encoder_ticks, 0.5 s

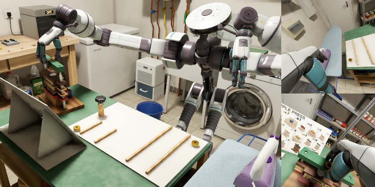R joints 143 76 -79 92 74 -85 34, 744 -608 257, 2 2 -100, 93 -36 1, 28, tips 21 34 153, 33 82 155, 8 83 154. L joints 152 65 -70 136 91 -112 86, 514 251 286, 0 0 -100, -94 -34 0, 119, tips 21 14 152, 30 -130 154, 6 -130 154. Torso joints 278. Camera 1583 394 684, -78 -44 -44, -50 87 3
3672,2917,1151,3089,2889,1077,2432,28,21,34,153,33,82,155,8,83,154,3772,2786,1255,3596,3085,774,3027,119,21,14,152,30,-130,154,6,-130,154,278

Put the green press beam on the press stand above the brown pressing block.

3659,2926,1148,3101,2887,1091,2439,14,24,58,146,32,68,151,8,72,150,3770,2787,1254,3598,3084,776,3027,119,21,14,152,30,-130,154,6,-130,154,280
